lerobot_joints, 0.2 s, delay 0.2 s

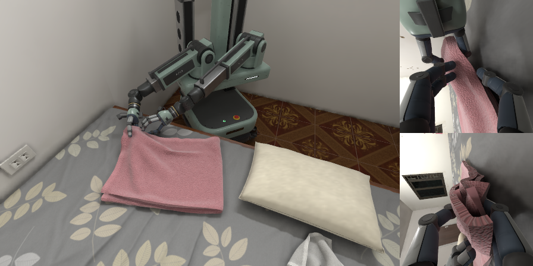R joints 80 72 19 84 -59 77, 349 -656 70, 92 -31 -24, -23 7 -97, 8, tips 0 -15 146, 12 8 147, -12 12 147. L joints -65 77 170 -114 19 109, 328 -579 57, 12 -93 -34, -4 33 -94, 37, tips 0 28 145, 12 -27 147, -12 -26 147. Torso joints 193. Camera 1068 -612 775, -63 28 -73, 39 92 1
{"right_j1.pos": 79.7, "right_j2.pos": 71.8, "right_j3.pos": 19.2, "right_j4.pos": 84.3, "right_j5.pos": -58.8, "right_j6.pos": 76.8, "right_grip.pos": 7, "right_thumb_x.pos": 0.0, "right_thumb_y.pos": -15.4, "right_thumb_z.pos": 146.0, "right_index_x.pos": 11.5, "right_index_y.pos": 7.9, "right_index_z.pos": 147.2, "right_middle_x.pos": -11.5, "right_middle_y.pos": 12.2, "right_middle_z.pos": 147.2, "left_j1.pos": -64.5, "left_j2.pos": 77.4, "left_j3.pos": 170.3, "left_j4.pos": -114.5, "left_j5.pos": 18.7, "left_j6.pos": 109.4, "left_grip.pos": 29, "left_thumb_x.pos": 0.0, "left_thumb_y.pos": 27.6, "left_thumb_z.pos": 145.4, "left_index_x.pos": 11.5, "left_index_y.pos": -26.5, "left_index_z.pos": 146.6, "left_middle_x.pos": -11.5, "left_middle_y.pos": -26.5, "left_middle_z.pos": 146.8, "t1.pos": 193.0}

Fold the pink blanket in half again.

{"right_j1.pos": 80.0, "right_j2.pos": 72.2, "right_j3.pos": 17.7, "right_j4.pos": 85.3, "right_j5.pos": -59.4, "right_j6.pos": 77.0, "right_grip.pos": 0, "right_thumb_x.pos": 0.0, "right_thumb_y.pos": -3.7, "right_thumb_z.pos": 141.5, "right_index_x.pos": 11.5, "right_index_y.pos": -2.0, "right_index_z.pos": 143.1, "right_middle_x.pos": -11.5, "right_middle_y.pos": 3.1, "right_middle_z.pos": 143.6, "left_j1.pos": -65.1, "left_j2.pos": 77.4, "left_j3.pos": 159.4, "left_j4.pos": -115.0, "left_j5.pos": 18.2, "left_j6.pos": 110.1, "left_grip.pos": 32, "left_thumb_x.pos": 0.0, "left_thumb_y.pos": 29.2, "left_thumb_z.pos": 145.4, "left_index_x.pos": 11.5, "left_index_y.pos": -28.9, "left_index_z.pos": 146.6, "left_middle_x.pos": -11.5, "left_middle_y.pos": -29.0, "left_middle_z.pos": 146.8, "t1.pos": 193.0}
